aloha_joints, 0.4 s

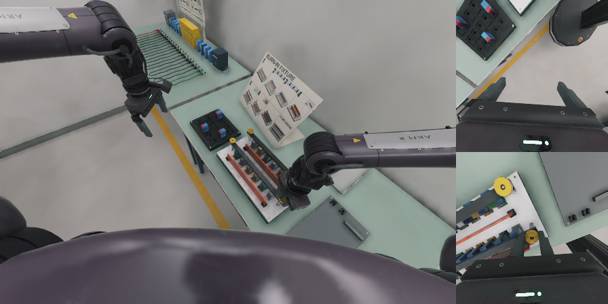R joints 99 49 -124 132 -66 -13 -118, 311 -182 114, 0 0 -100, -96 -27 0, 27. L joints 128 45 -132 97 -73 24 37, 508 284 273, 0 -1 -100, -99 16 0, 110. Torso joints 844. Base. Camera 126 5 692, 54 4 -84, 7 -100 0
[2.229, 0.778, -2.311, 1.695, -1.267, 0.422, 0.651, 1.00, 1.727, 0.859, -2.160, 2.306, -1.145, -0.231, -2.053, 0.24, 0.844, 0.000, 0.000, 0.000]

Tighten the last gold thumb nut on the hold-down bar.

[2.219, 0.779, -2.312, 1.697, -1.258, 0.414, 0.654, 1.00, 1.667, 0.882, -2.112, 2.295, -1.168, -0.259, -1.392, 0.23, 0.849, 0.000, 0.000, 0.000]
